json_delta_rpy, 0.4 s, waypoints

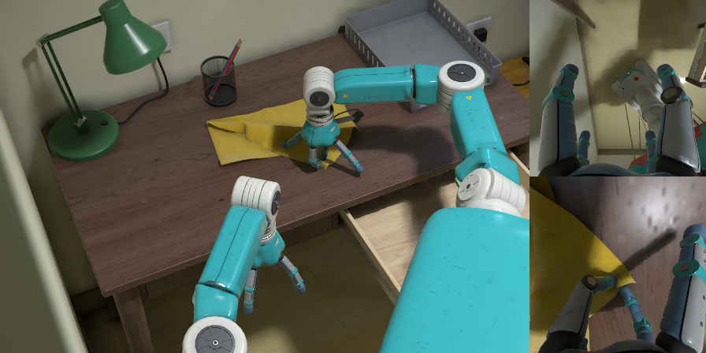R 458 -501 772, -1 0 -100, 13 99 0, 9, tips 0 -10 123, 96 0 109, 0 12 123, -92 0 112. L 415 -55 904, 0 0 -100, 0 -100 0, 126, tips 0 73 123, 73 0 123, 0 -73 123, -73 0 123. Camera -19 838 2197, 29 -63 -72, -93 -37 -6

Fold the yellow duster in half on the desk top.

{"right": {"position": {"x": -0.4, "y": -6.2, "z": -2.4}, "rotation": {"roll": 0.1, "pitch": 0.1, "yaw": 0.0}, "grip": 0.00, "thumb": {"thumb_x": 0.0, "thumb_y": 6.7, "thumb_z": 0.9}, "index": {"index_x": 0.0, "index_y": 0.0, "index_z": 0.3}, "middle": {"middle_x": 0.0, "middle_y": -7.5, "middle_z": 0.1}, "ring": {"ring_x": -3.9, "ring_y": 0.0, "ring_z": -3.9}}, "left": {"position": {"x": 0.4, "y": -0.1, "z": -0.1}}}
